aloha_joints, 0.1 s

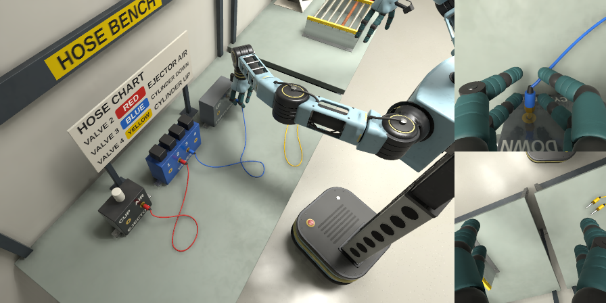R joints 103 47 -69 108 -71 115 157, 404 -178 315, 0 0 -100, 0 100 0, 112, tips 19 -66 131, 19 66 131, -19 66 131, -19 -66 131. L joints 88 29 -98 50 -84 83 130, 610 269 66, -4 -1 -100, -35 94 1, 16, tips 19 16 131, 19 -16 131, -19 -17 132, -19 17 131. Torso joints 705. Base. Camera 0 843 913, 44 -36 -82, -63 -78 1
[1.534, 0.514, -1.718, 0.865, -1.469, 1.455, 2.277, 0.15, 0.019, 0.016, 0.131, 0.019, -0.016, 0.131, -0.019, -0.017, 0.132, -0.019, 0.017, 0.131, 1.793, 0.815, -1.209, 1.882, -1.239, 2.009, 2.741, 1.00, 0.019, -0.066, 0.131, 0.019, 0.066, 0.131, -0.019, 0.066, 0.131, -0.019, -0.066, 0.131, 0.705, 0.000, 0.000, 0.000]

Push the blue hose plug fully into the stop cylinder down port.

[1.544, 0.572, -1.728, 0.988, -1.498, 1.416, 2.339, 0.16, 0.019, 0.017, 0.132, 0.019, -0.016, 0.131, -0.019, -0.017, 0.131, -0.019, 0.016, 0.131, 1.793, 0.814, -1.210, 1.881, -1.240, 2.009, 2.740, 1.00, 0.019, -0.066, 0.131, 0.019, 0.066, 0.131, -0.019, 0.066, 0.131, -0.019, -0.066, 0.131, 0.705, 0.000, 0.000, 0.000]
